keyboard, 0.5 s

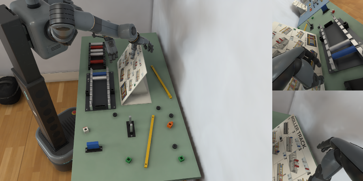R 30 841 1103, 0 100 0, 73 0 68, 96, tips 17 -13 122, 29 106 123, 6 107 125, -18 107 121. L -162 1040 1288, 0 99 12, -41 -11 91, 13, tips 17 -26 123, 25 -67 125, 6 -43 74, -13 -40 67. Base. Camera 1932, 1 72 69, 100 -1 0

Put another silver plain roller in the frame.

L> a72 f23 w101 k4 e1
